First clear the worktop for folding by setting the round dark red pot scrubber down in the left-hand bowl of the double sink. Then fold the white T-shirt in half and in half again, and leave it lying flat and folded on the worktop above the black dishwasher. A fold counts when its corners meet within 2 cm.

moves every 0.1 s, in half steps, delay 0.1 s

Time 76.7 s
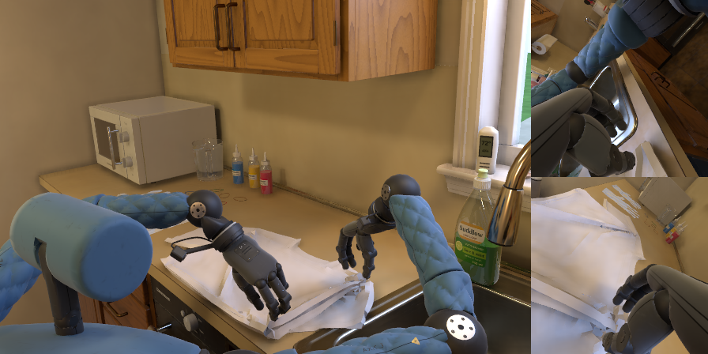C517 R544630499500600500449500586040t517519623i526575625m506575624r487540567e565618413 L495630461526595515431508571031t517477624i526429624m506429624r487460567e392591478

R496496498
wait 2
R496504498500496500500 L498506501498500504500
R496516498500492500500 L500516506495502510500
R496526501500488500500 L502526506492504512500
R496530501502488499500 L502532506492502512500
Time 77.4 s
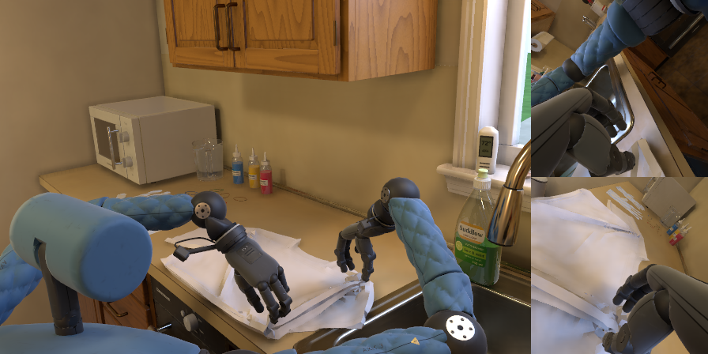C517 R543634500500600500444500583040t517519623i526575625m506575624r487540567e565619413 L496633462521597511431506572031t517477624i526429624m506429624r487460567e395595479

R496530501502492499500 L500532503495502510500
R496526498500496500500 L498528501497502505500
R496518498 L499520498500500503500
R497510497500498500500 L497514500
R497504497
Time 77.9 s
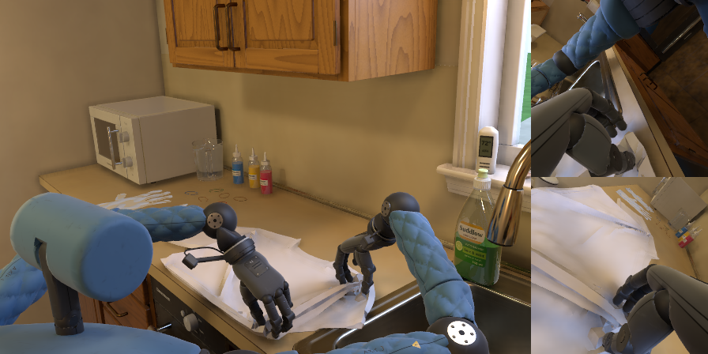C517 R543641500500600500441500581040t517519623i526575625m506575624r487540567e565620412 L496640463515598508431505573031t517477624i526429624m506429624r487460567e398599479

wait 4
L497498497
R497498500
R497500500 L499500498
R497502497 L499500498
R497502497 L497500497
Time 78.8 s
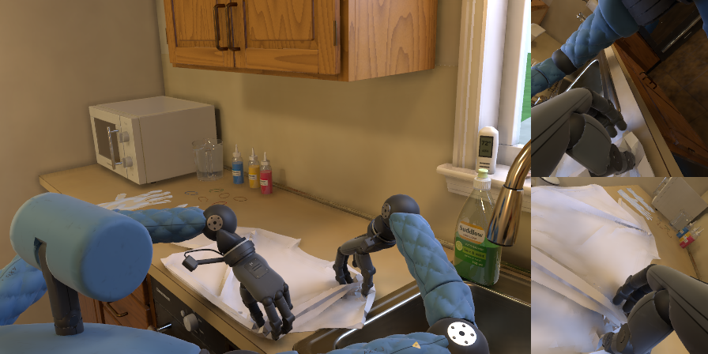C517 R543642500500600500441500580040t517519623i526575625m506575624r487540567e565621411 L496641463515598508431505573031t517477624i526429624m506429624r487460567e398599479

R499502498 L497500497
R499504498
R497504497 L499500498
R497504497t500502500i500498500m500498500 L499500498t500497500i500502500m500502500
R499504498t500504500i500495500m500496500 Lt500494500i500504500m500505500
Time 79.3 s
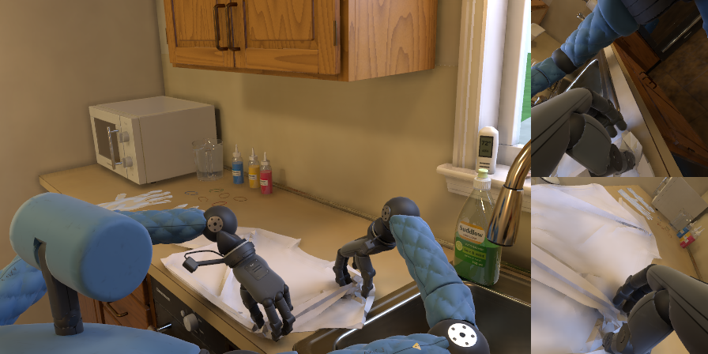C517 R543643500500600501441499580040t517519623i526575625m506574624r487540567e565621411 L496642463515598508431505573031t517477624i526429624m506429624r487460567e398600479

Rt500504500m500496500 Li500504500
Rt500504500i500495500m500496500 Lt500494499i500504500m500505500
Rt500504500i500495500m500496500 Lt500494499i500504500m500505500
Rt500504500i500495500m500496500 Lt500495500i500504500m500505500
Rt500504500i500495500m500496500 L499498498i500505500m500505500
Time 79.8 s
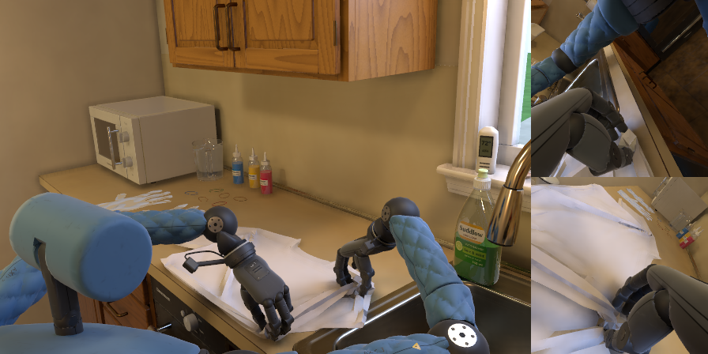C517 R543643500499600501440499580029t517524623i526570625m506569624r487540567e565621411 L496642463515598508431505573016t517469623i525435625m506437624r487460567e398600479

Rt500504500i499495500m500496500 L499500498t500497500i500505500m500505500
Rt500504500i499494500m500496500 Lt500495500i500505500m500505500
Rt500504500i499494500m500496500 L499500498t500495500i500505500m500505500
Rt500504500i499494499m500496500 L499502498t500495500i500505500m500505500
R500504497t500504500i499493499m500496500 Lt500494500i499505500m500505500
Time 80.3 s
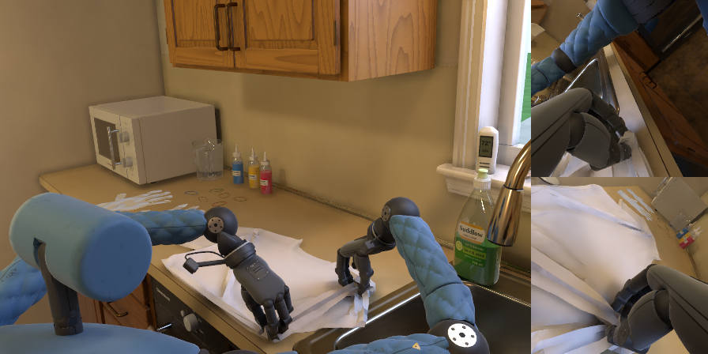C517 R543642500499600501440499580019t517529624i525564625m506563624r487540567e565621411 L496642463515598508431505573005t516464624i525442625m506443625r487460567e399600479

Rt500504500m500496501 Lt500494500i499506500m500505500
R500502497t500505500i500495500m500496500 Lt501493500i499507500m500505500
Rt500505500i500495500m500495500 Li499508498m500506499
Rt500505500i500495500m500495500 Lt502484495i499510497m500507497r500500499
Rt500505500i499494500m500495500 Lt504470488i499516494m500514492r500500497
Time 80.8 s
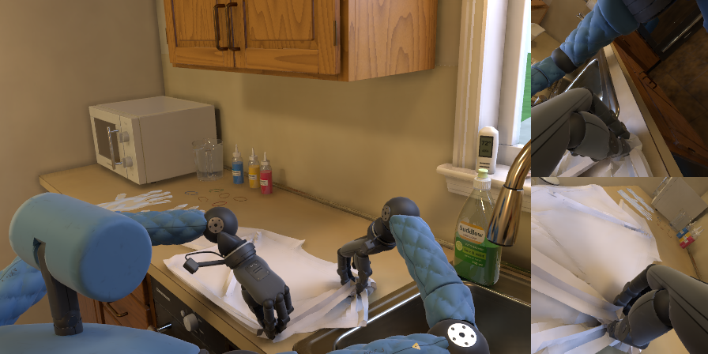C517 R543642500500600501440499580006t517535624i524557625m506556625r487540567e565621411 L496642463516598508431505573000t516462626i524448625m506448626r487460567e399600479

Rt500506500i499493500m500495500 Lt507459480i498521490m500519488
Rt500507499i499492498m500494499 Lr500500497
Rt500503499i499492498m500493499 Lt507460481r500500497
Rt501511497i499493498m500495498 Lr500500497
Rt503526491i499488495m500490494r500500498 L497502500r500500497
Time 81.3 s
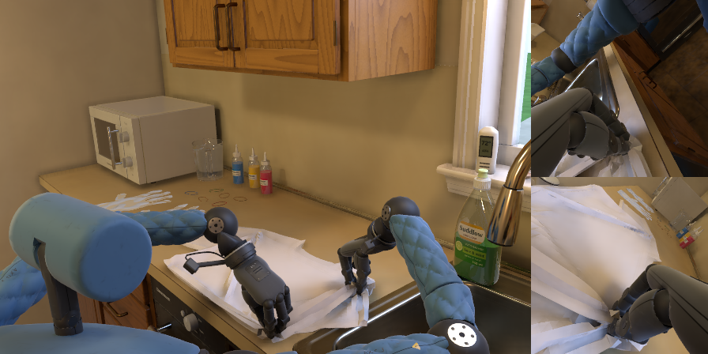C517 R543642500500600501440499580002t516534625i524551625m506553626r487540567e565621411 L496642463516598508431505573000t515459625i524448625m506449626r487460563e399600479

Rt505537484i499482492m500485491r500500497 Lr500500497
Rt506540481i498480491m500483490
Rr500500497 Lr500499497
Rr500500497
Rr500500497
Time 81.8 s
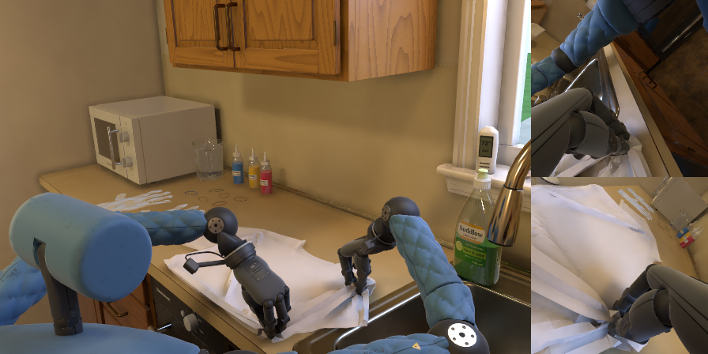C517 R543642500500600500441500580000t516536625i524551625m506553625r487540563e565621411 L496642463516598508431505573000t515459625i524448625m506448626r487459558e399600479

Rr500500497 Lr500499499
Rr500500497
Lr500499499
Rr500501498
hold
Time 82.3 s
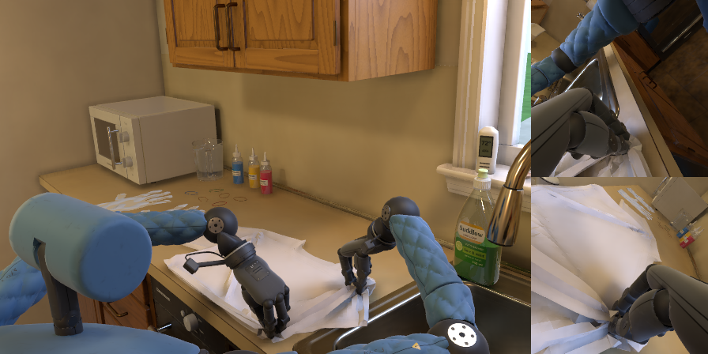C517 R543642500500600500441500580000t516536625i524551625m506553625r487541558e565621411 L496642463516598508431505573000t515459625i524448625m506448626r486457556e399600479

R499502498r500501499 L497500500
R497494500r500501499 L496492501
R496482501r500501499 L494482502
R493466504r500501499 L491466502
R490454506 L488454505
R488448510 L487448509500500497500
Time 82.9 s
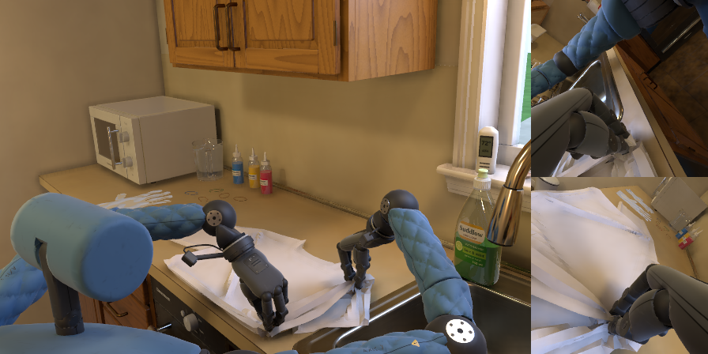C517 R542637501500600500441500580000t516536625i524551625m506553625r486543557e564620414 L495636464516598509431505573000t515459625i524448625m506448626r486457556e398598479

R488448513 L485450510
R487450516 L483450514502500499500e492482497
R486452517 L483454514503500497500e492478494
R488460513 L485462510
R491472511 L489474509
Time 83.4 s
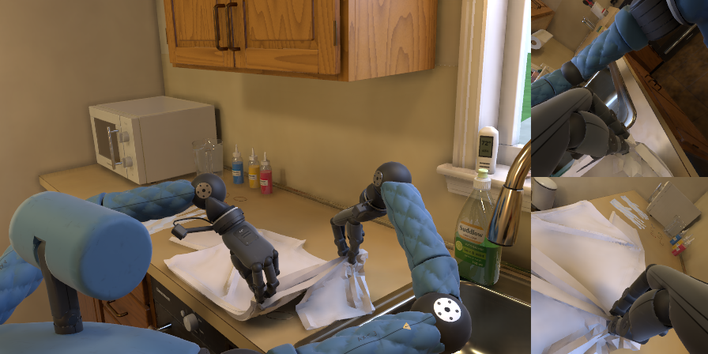C517 R539625506500600500441500580000t516536625i524551625m506553625r486543556e561615423 L491624468518598510432505573000t515459625i524448625m506448626r486457556e395593478

R494484505 L494484505
hold
hold
hold
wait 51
R492482507502500499500 L490484506502500499500
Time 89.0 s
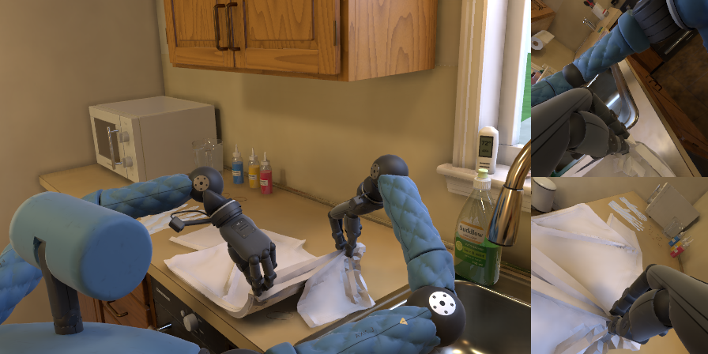C517 R539623507500600500441500580000t516536625i524551625m506553625r486543556e561614424 L491623469517598510431505573000t515459625i524448625m506448626r486457556e394592478

R486468515503500497500 L483470514
R477456522505500496500 L475456524502502499500
R474450528505500496500 L472450529502502499500
R470444536506500495500 L468448533503502497500e485474492
R467444541506500495500 L463448537e482470489
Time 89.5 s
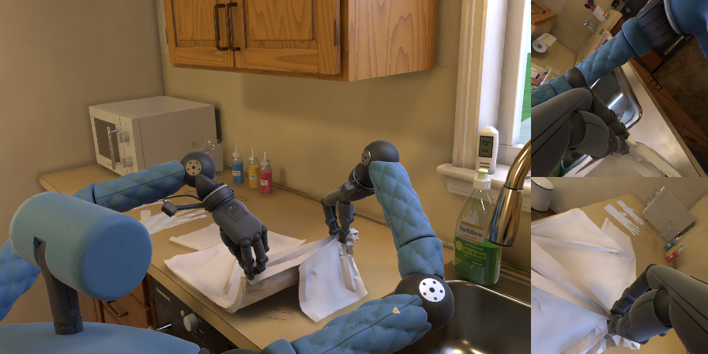C517 R534614513502600503441499580000t516536625i524551625m506553625r486543556e556608433 L486613475519598511432505573000t515459625i524448625m506448626r486457556e391588477

R461448544508500493500 L458448544502500496500e485482497
R459452548509500492500 L457454548502500496500
R458460552509500492500e452462546 L453460553503502497500
R456468556509500492500 L452468554503502497500
R454476557510500494500 L450476556505502496500
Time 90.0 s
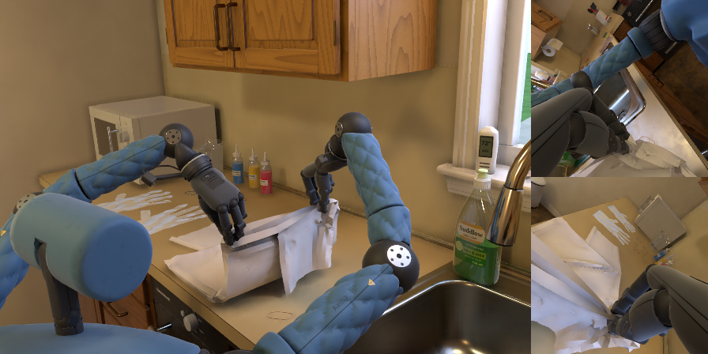C517 R524602527508599510440497580000t516536625i524551625m506553625r486543556e544599445 L475602489522597512433506574000t515459625i524448625m506448626r486457556e386585478

R450482559512498492500 L449484557505502496500
R451494560511500491500 L450496556503502497500e487506509
R453504559509500492500 L449504557503502497500
R454514557510500494500 L450512556503502497500
R456522556512500492500 L452522554503500497500
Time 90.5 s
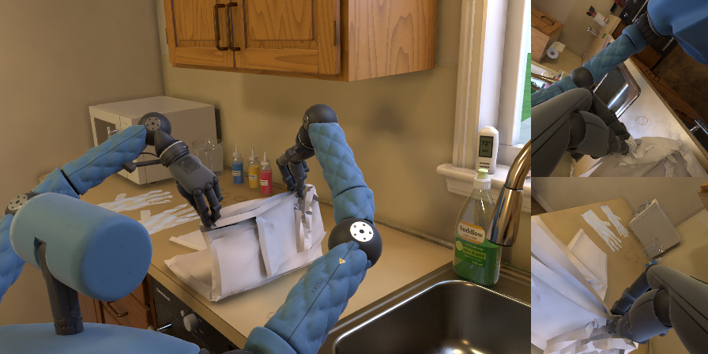C517 R512600544514597518439494579000t516536625i524551625m506553625r486543556e532596455 L462600505526595515435506576000t515459625i524448625m506449626r486457556e380587481

R457530555511500491500 L453530553503500497500
R458534552509500492500 L452534552505502496500
R458540549509498495500 L455542549
R459546548509498495500 L458546546503502497500
R464548547509500492500 L461548544503502497500
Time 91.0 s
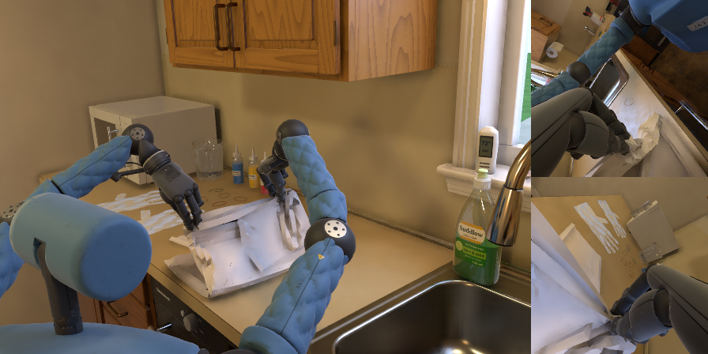C517 R502609558520595526439492578000t516536625i524551625m506553625r486543556e524599462 L451609519528594517436506577000t515459625i524448625m506449626r486457556e374593485

R464550544508500493500 L461550541503500497500
R466552540509500495500 L462552538503500497500
R469550537509500495500 L465550536
R473546533506500495500 L469546532502502499500
R477542528505500496500 L474540528503502497500
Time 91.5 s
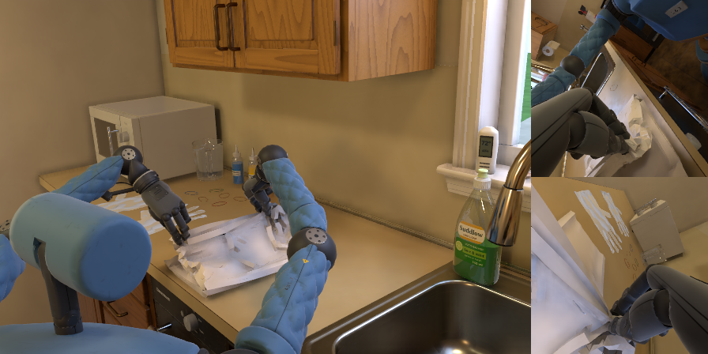C517 R492624572525591533438489578000t516536625i524551625m506553625r486543556e514607469 L441624532531593518437506578000t515459625i524448625m506449626r486457556e368604490

R481534521505500496500 L477532522
R485526516506500498500 L482524516
R491516511 L487516509
R494510505502500499500 L490510503e507502499
Re483498504 L494504500
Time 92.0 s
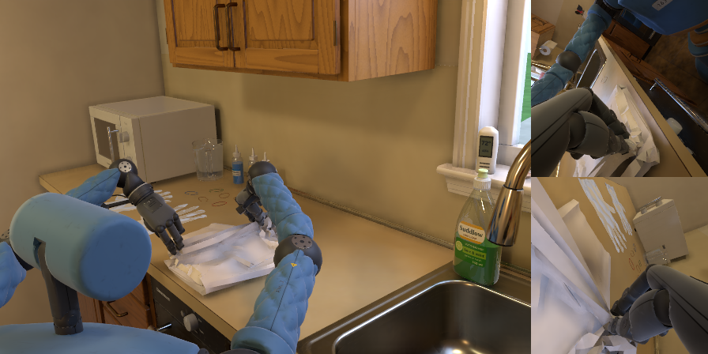C517 R488632578527590535438488577000t516536625i524551625m506553625r486543556e510611472 L436632538532593519438506578000t515459625i524448625m506449626r486457556e367607491

R497500497
hold
hold
hold
R499500496 L496502495
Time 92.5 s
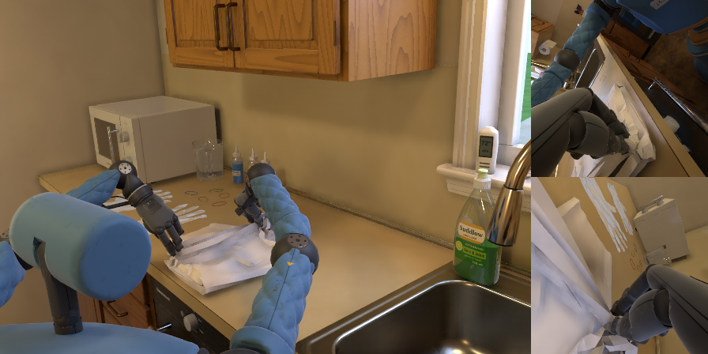C517 R487633578527589535438488577000t516536625i524551625m506553625r486543556e509610471 L436633539532593519438505578000t515459625i524448625m506449626r486457556e367607490

R497506497502498499500 L496508495
R496514498 L495516497
R497518500 L493520495
R497516500 L493516495
R496510498501500502500 L495510497503498500500
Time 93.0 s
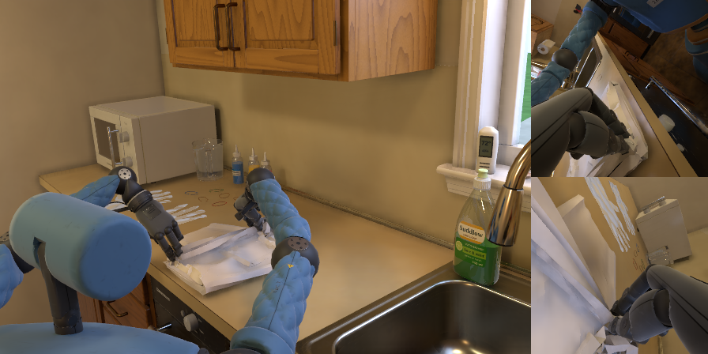C517 R487637579527589536437488577000t516536625i524551625m506553625r486543556e509612472 L435637539532593519438505578000t515459625i524448625m506449626r486457556e365609491

hold
L498500494500500500500
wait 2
Rt506538482 Lt507463482i498520491m500519489
Rt504527488i499491496m500491493r500499502 Lt505475489i499512495m500510493r500501502
Rt502505497i501506500m500506498r500499505 Lt502499497i501493500m500493498r500501505
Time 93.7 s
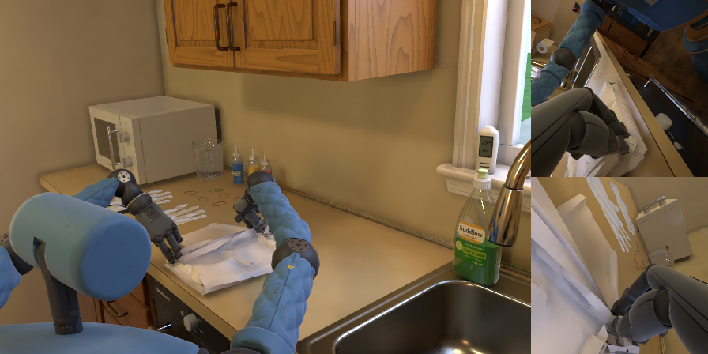C517 R486638579527589536437488577000t516536625i524551625m506553625r486543557e509613472 L435638539532592520437505578000t515459625i524448625m506448626r486457556e364610491

Rt501488499i501512499m500516499r500497507 Lt502514498i502484499m500486498r500502509
Rt501484500i502517500m500516500r500498507 Lt502520499i502482499m500483499r500501508
Rt500483500i502517499m500513500r500499505 Lt501521500i501485499m500485500
Rt500493500i501509500m500505500r500500503 Lt500510501i501494500m500493501r500500502
Rt500499500i500502499 Lt500502500i500499500
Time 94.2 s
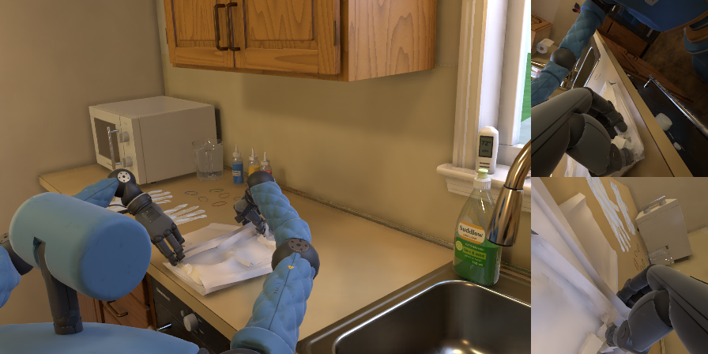C517 R486638579527589536437488577032t517522623i526571625m506571624r487540566e509613472 L435638539532593520437505578032t517478623i526429624m506429624r487459566e363610491

Rt500500501 L500496497t500499500i500500501m500499500
R500492494t500499500 L500490497
R500484494i500501500m500501500 L500484494t500501500i500499500
R498472494 L499474493m500499500
R496462493 L499464496
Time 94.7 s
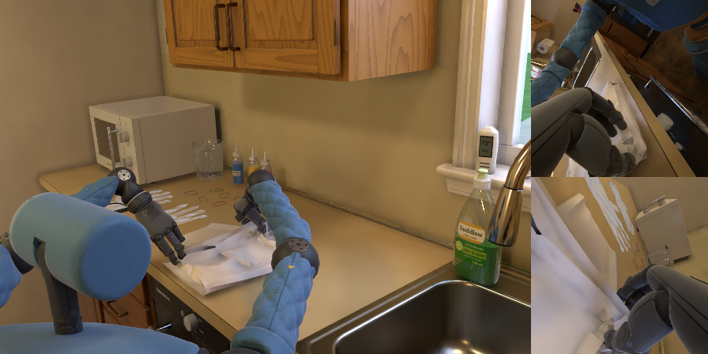C517 R487636579527589536437488577034t517521624i526572624m506572624r487540566e509611472 L435636539532593520437505578034t517478623i526428625m506428624r487460566e365609491

R498450489 L499452496
R498444483 L499444496
R499442477 L499442496
R498448476 L499450496
R498468483 L499470493
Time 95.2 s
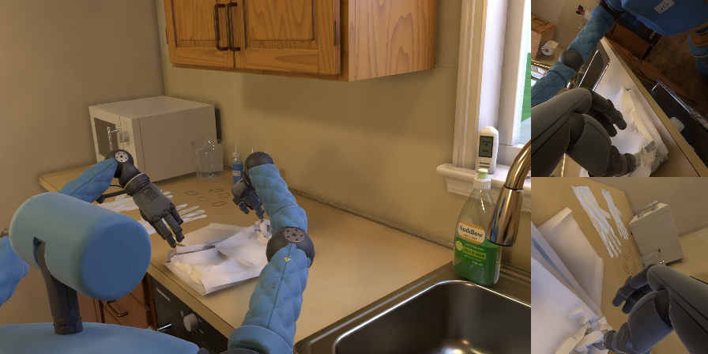C517 R486624577527589536437488577035t517521624i526572624m506573624r487540566e507606471 L435624539532593520437505578035t517479623i526428625m506427624r487460566e372603489

hold
R499498496 L496500495
hold
hold
hold
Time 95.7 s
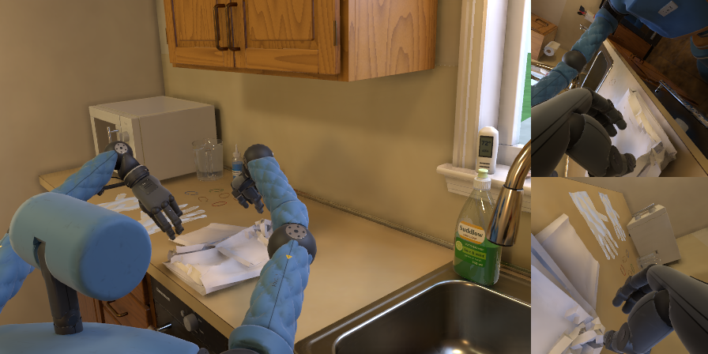C517 R486620575527589536437488577035t517521623i526572624m506573624r487540566e508604470 L435621539532593520437505578035t517479623i526428625m506427624r487460566e376600487

hold
hold
R499500493
hold
hold
hold
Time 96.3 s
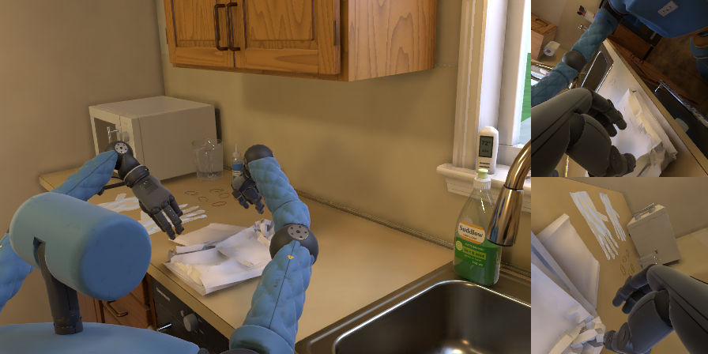C517 R486621575527589536437488577035t517521623i526572624m506573624r487540566e509604470 L435621539532593520437505578035t517479623i526428625m506427624r487460566e376600487

R501498492498502501500 L502498490499494498500
R504498489495506504500 L508498491495488497500i500501500
R508496485495510507500 L512500490491482492500i500501500
R510496481494512508500t500499500i500501500m500501500 L519498489488476489500e464514510
R513498478491516511500e509494495 L522498486484470487500t500496500i500502500m500501500e454516505
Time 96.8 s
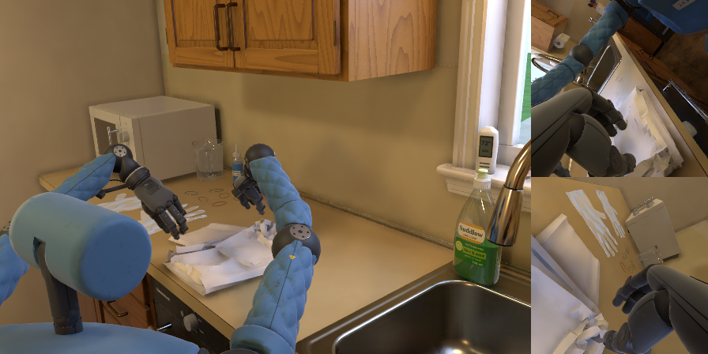C517 R488621573525592531443488581035t517521623i526572624m506573624r487540566e511604469 L438621538534592519428513568035t517479623i526428625m506427624r487460566e368602489

R513498475490520513500 L530498485481464484500t500499500i500501500
R516498473490522513500 L532500485480462483500t500497500i500502500
R518500474489522515500i500501500 L535500486480460483500t500500501i500499500m500501500
R518502474489522515500 L539504487480460483500t500500501i500499500
R518504472489520515500t500499500m500501500 L542508488480460483500t500501500i500499500m500501500
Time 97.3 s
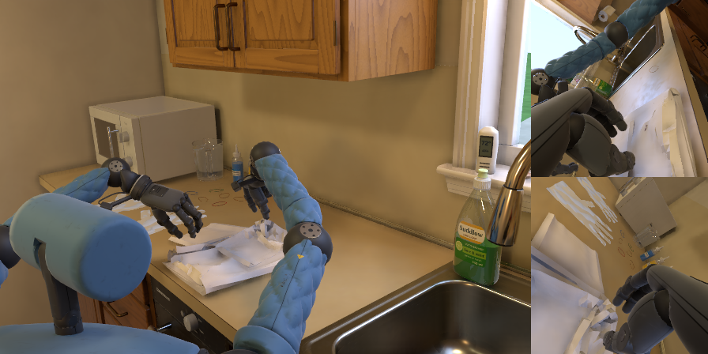C517 R492621566517597518462490592037t517520623i526574624m506574624r487540566e516603467 L448622535541590515413534535031t517477624i526429625m506429624r487460566e355607490

R519510470489520515500 L548514488480460483500i500501500e483510502
R519512470489522515500i500501500 L553522489480460483500t500499500e489504499
R521514472489522515500 L556526489480462483500t500499500
R519516473489520512500t500499500 L557528490481462484500m500501501
R516514476491516511500 L552524490485466486500
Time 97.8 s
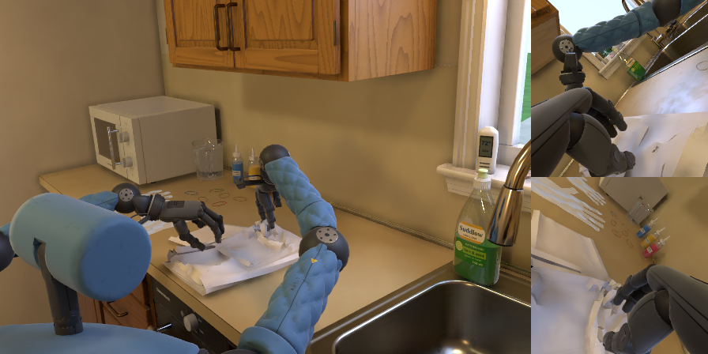C517 R497625560507600506480495598039t516520623i526575624m506574624r487540566e523604464 L461627533548587514413549498030t517476624i526430625m506429624r487460566e351608490

R513510478492514509500 L543520489488472489500m500501500
R508508482494512508500 L533514493491480492500
R505506488495508507500 L522508495493486492500
R502502493 L509504495
hold
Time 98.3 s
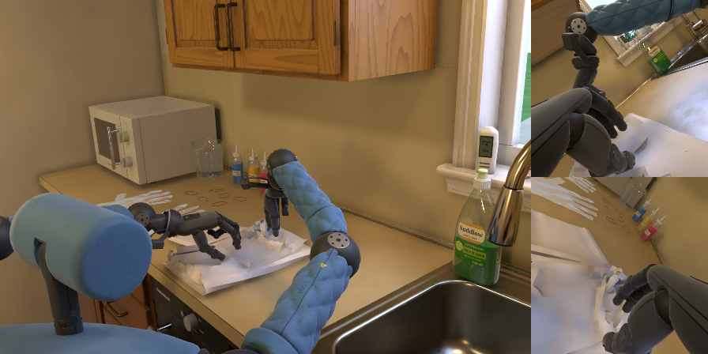C517 R500628556500600500491500600039t516519623i526575624m506574624r487540566e527606462 L471632532552584516420555475029t517476624i526430625m506431624r487460566e356599488

hold
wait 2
L499496498500498500500
R499496498 L500496497
hold
L499498496
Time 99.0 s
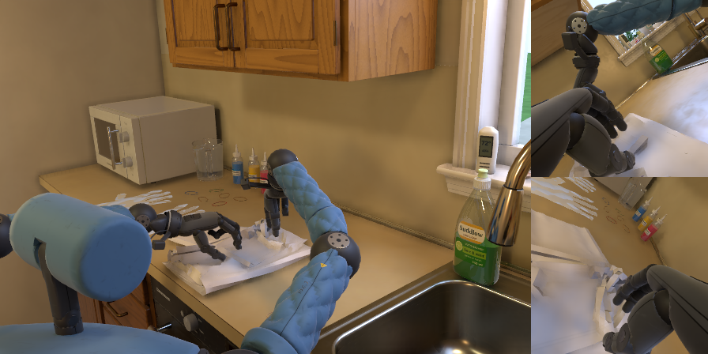C517 R500628556500600500491500600039t516519623i526575624m506574624r487540566e527606462 L472632532552584517420555475029t517476624i526430625m506431624r487460566e357598488

R497496497
hold
R497498497500502500500t500501500i500499500m500499500 L500498497
R499508498501508510500t501504500m500498500 L508506501
R497520500501514520500t500502500 L517516504
R498530501501518526500t500504500i500499500 L525524508
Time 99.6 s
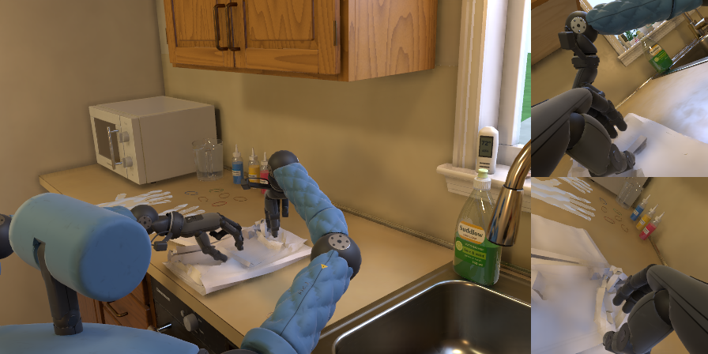C517 R499630556495600500495500600036t517521623i526574624m506573624r487540566e528607462 L473633532552584517420555475029t517476624i526430625m506431624r487460566e358599488

R498530501501518526500t501510499i500495500m500495499r500501498 L528524508
R499526498500514518500t500501500i500501500m500499500r500501500 L526514509e533532508
R497522497499508508500t500497500i500499500r500500501 L526506506e534528505
R497518497500502503500 L521500503e528526505
R497512497 L515500503e524520503
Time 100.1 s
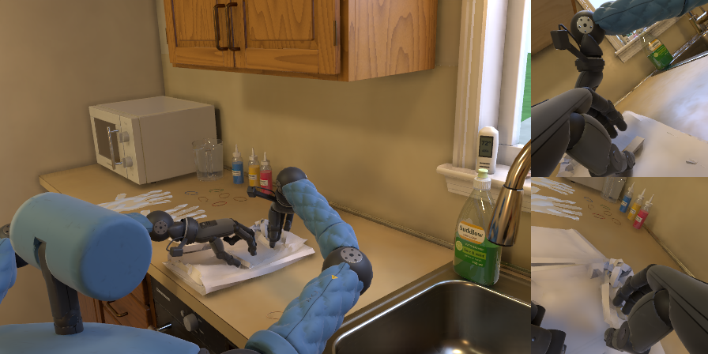C517 R499638557479598502507500600033t517522623i526572624m506571624r487540567e533614460 L481638535552584517420555475029t517476624i526430625m506431624r487460566e367606490

R499506498t500499500 Le515512503
L500496497
R497498497
Rt500502500i500498500m500498500 Lt500497500i500503500m500503500
Rt500504500i500496500m500495500 Lt500494500i500505500m500505500
Rt500504500 Li500505500
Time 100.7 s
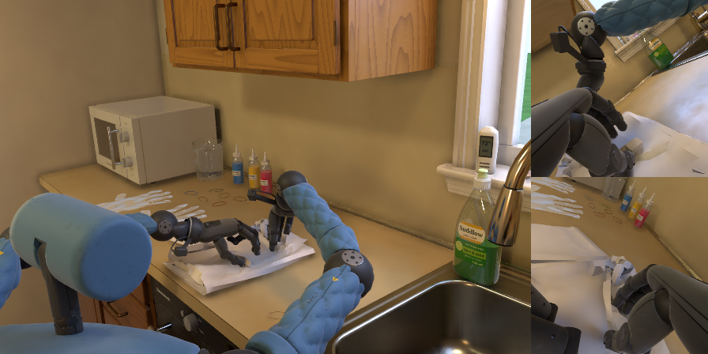C517 R499639557479598502507500600032t517522623i526571624m506570624r487540567e533614460 L482638536552584517420555475026t517475624i525432625m506432624r487460566e368606490

Rt500504500i500496500m500495500 Lt500495500i499505500m500505500
Rt500504500i500496500m500495500 Lt500495500i499505500m500505500
Ri500496500m500495500 Lt500495500i499505500m500505500
Rt500503500i500496500m500495500 Lt500495500i499506500m500505500
Rt500504500i500496500m500495500 Lt500495500i499506500m500505500
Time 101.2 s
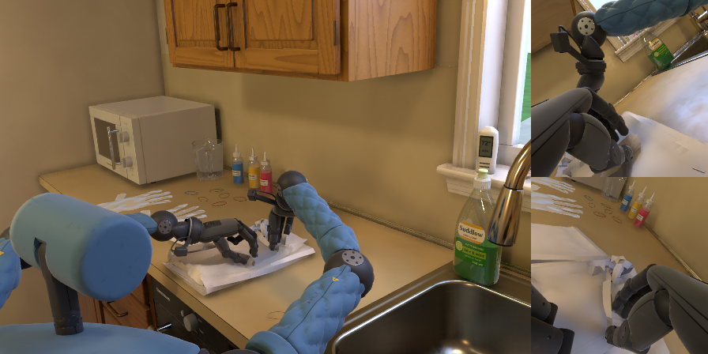C517 R499639557479598501507500600019t517528623i525564624m506562624r487540567e533614460 L482638536552584517420555475010t517467624i525440625m506440625r487460566e368606490

Rt500504500i500496500m500495500 Lt500495500i499506500m500505500
Rt500504500i500496500m500495500 Lt500495500i499506500m500505500
Rt500504500i500496500m500495500 Lt500495500i499506500m500505500
Rt500504500i500496500m500495500 Lt500494500i499507499m500505500
Rt500504500i500496500m500495500 Lt500494500m500505500
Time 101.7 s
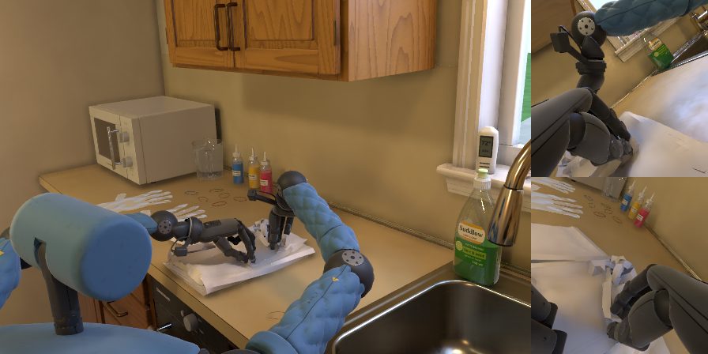C517 R499639557479598501507500600006t517534623i525558624m506555625r487540567e533614460 L482638536552584517420555475000t517460624i524448625m506447625r487460566e368606490

Rt500504500i500495500m500495500 Lt501492497i500505498m500503498
Rt500504500i500495500m500495500 Lt503478491i499512495m500510495r500500498
Rt500504500i500495500 Lt505466484i499517492m500515491r500500497
Rt500505500i500495500 Lt506462481i499518491m500516491
Rt500506500i500495499 Lt507464482r500500497
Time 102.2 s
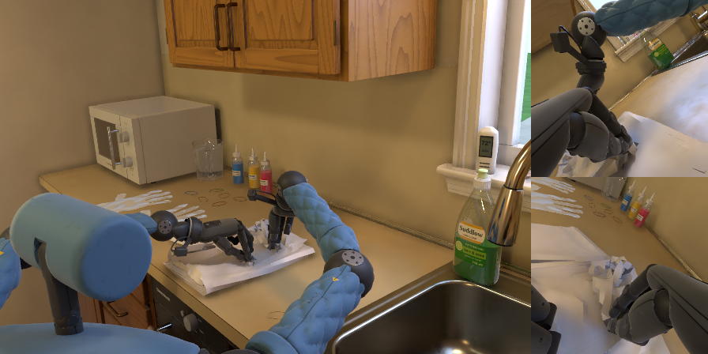C517 R499639557479598502507500600000t517537624i524552625m506550626r487540567e533614460 L482638536552584517420555475000t515457624i524451624m506454623r487459564e368606490

Rt500507500 Lr500500497
Rt500509497i500496499m500494497
Rt502522491i499490496m500488493r500500498 Lr500500497
Rt504533484i499483493m500483490r500500497
R497496497t505537481i499482491m500481488 L497496497r500499497
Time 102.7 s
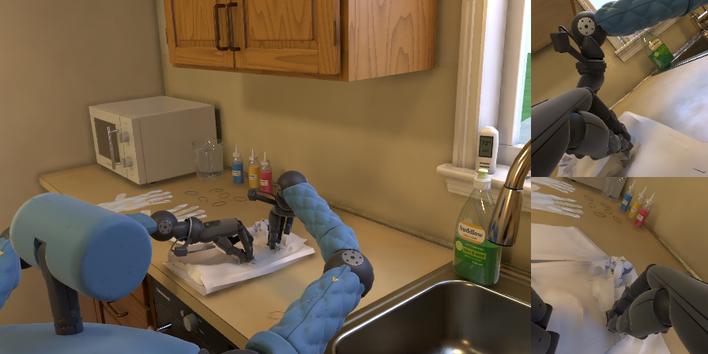C517 R499639557479598501507500600000t517539625i524549625m506550626r487540566e533614460 L482638536552584517420555475000t516455623i524449625m506454623r487459561e368606490

R497490497r500500497 L497490497
R497480500r500500497 L496482498r500499498
R494470500r500500497e484482509 L494470500r500499499
R493466501r500500497 L492466499r500499499
R493474501r500500497 L493478498r500499499
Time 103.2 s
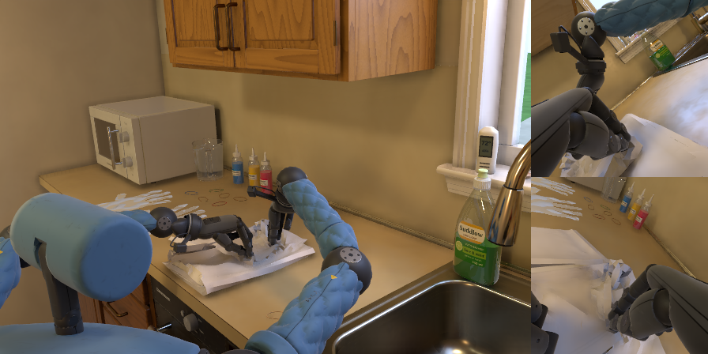C517 R498635557479598501507500600000t516541624i524548624m506549625r487540561e531611461 L482634536552584517420555475000t516455623i524449625m506454623r487458557e368604490

hold
Rr500501498 L497498497500502500500
hold
Rr500501499 L497496497
Rr500501499
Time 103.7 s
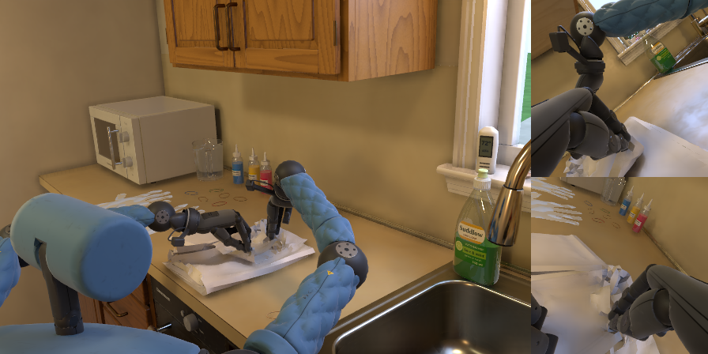C517 R498633557479598501507500600000t516541624i524548624m506549625r487541558e531610461 L481633536552584516420555475000t516455623i524449625m506454623r486457556e367605490

Rr500501499
Rr500501499
Rr500501499
hold
hold
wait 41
